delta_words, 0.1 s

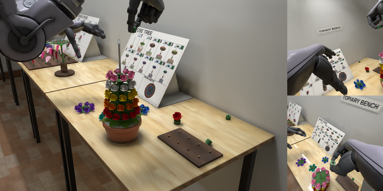R -26 114 765, -35 93 13, 56 10 82, 3, tips 15 33 124, 21 58 125, 5 44 63, -12 42 56, -28 40 51. L -199 212 983, 64 75 -16, -74 56 -37, 96, tips 15 12 123, 26 -105 124, 5 -106 125, -16 -106 122, -40 -102 103. Base. Camera 468, 0 39 92, 100 0 0

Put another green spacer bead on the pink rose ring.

R right 1 up 1 away 1 tipaway 0 close 3t502508498i499491497m500500500r500500500l500500500 L right 1 up 1 away 1 tipaway 0t500500500i500500500m500500500 B468510502
